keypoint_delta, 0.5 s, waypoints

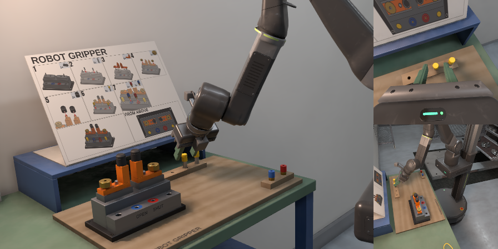R -27 378 1169, -31 75 58, 88 0 47, 40. Base. Camera 1308, -2 25 97, 100 6 0

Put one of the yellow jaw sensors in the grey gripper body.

R497508505536500518465501480 B500500500
